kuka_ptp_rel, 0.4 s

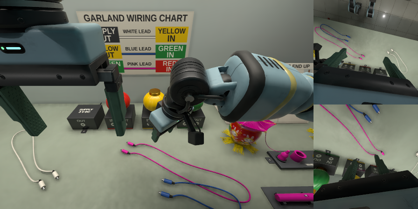R joints 130 24 -86 108 -92 82 -134, 491 -18 973, 24 20 -95, -64 77 0, 51. L joints 142 28 -62 112 -56 115 -83, 348 112 1147, 0 0 -100, 0 100 0, 110. Torso joints 356. Base. Camera 220 0 1274, 82 0 -58, 0 -100 0

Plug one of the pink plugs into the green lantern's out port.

R: PTP_REL {A1 -8.16, A2 -9.30, A3 -1.98, A4 -13.15, A5 -7.52, A6 -12.25, A7 -17.46}
R: GRIP(32.7)
